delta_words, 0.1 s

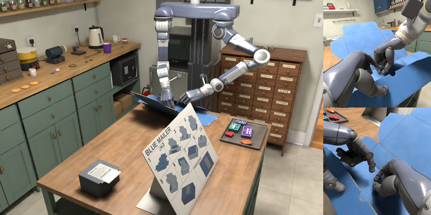R 62 788 1552, 34 94 -6, -18 0 -98, 0, tips 13 40 122, 16 58 125, 7 44 74, -10 40 66, -21 39 59. L 113 749 1563, -59 77 24, 71 36 60, 42, tips 19 -5 124, 15 -80 126, 6 -44 74, -10 -40 66, -22 -39 60. Base. Camera 1685, -1 45 89, 100 2 0

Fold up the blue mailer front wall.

R right 4 down 20 away 9 tipaway 3 ccw 1 open 5t504490503i499499500m500500499r500500499l500500500 L left 2 down 4 near 4 tipnear 1 tipleft 1 close 16t489472496i500500500m500500499r500500499l500500500 B500500500
